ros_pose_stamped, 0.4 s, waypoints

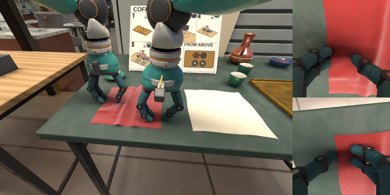R 422 90 17, 0 1 -100, -25 97 1, 23, tips 0 -18 144, 12 23 146, -12 23 146. L 438 261 17, 0 0 -100, 25 -97 0, 32, tips 0 25 146, 12 -23 147, -12 -25 147. Base. Head 22 36. Camera 188 33 250, 75 30 -59, 38 -93 0
right_pose: {position: {x: 0.4221, y: 0.0903, z: 0.0165}, orientation: {x: -0.128, y: 0.992, z: 0.005, w: 0.001}}
right_gripper: {position: 0.0235}
right_thumb: {thumb_x: 0.0000, thumb_y: -0.0178, thumb_z: 0.1443}
right_index: {index_x: 0.0115, index_y: 0.0229, index_z: 0.1464}
right_middle: {middle_x: -0.0115, middle_y: 0.0227, middle_z: 0.1460}
left_pose: {position: {x: 0.4384, y: 0.2613, z: 0.0174}, orientation: {x: 0.992, y: 0.125, z: -0.001, w: 0.000}}
left_gripper: {position: 0.0320}
left_thumb: {thumb_x: 0.0000, thumb_y: 0.0251, thumb_z: 0.1460}
left_index: {index_x: 0.0115, index_y: -0.0232, index_z: 0.1467}
left_middle: {middle_x: -0.0115, middle_y: -0.0248, middle_z: 0.1473}
base: {forward: 0.0000, left: 0.0000, turn_left: 0.000}
head: {pan: 0.385, tilt: 0.630}

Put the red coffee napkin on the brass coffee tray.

right_pose: {position: {x: 0.4231, y: 0.0879, z: 0.0156}, orientation: {x: -0.127, y: 0.992, z: -0.001, w: 0.000}}
right_gripper: {position: 0.0281}
right_thumb: {thumb_x: 0.0000, thumb_y: -0.0238, thumb_z: 0.1451}
right_index: {index_x: 0.0115, index_y: 0.0217, index_z: 0.1465}
right_middle: {middle_x: -0.0115, middle_y: 0.0209, middle_z: 0.1459}
left_pose: {position: {x: 0.4381, y: 0.2620, z: 0.0154}, orientation: {x: 0.992, y: 0.125, z: -0.002, w: 0.000}}
left_gripper: {position: 0.0288}
left_thumb: {thumb_x: 0.0000, thumb_y: 0.0218, thumb_z: 0.1451}
left_index: {index_x: 0.0115, index_y: -0.0253, index_z: 0.1478}
left_middle: {middle_x: -0.0115, middle_y: -0.0228, middle_z: 0.1473}
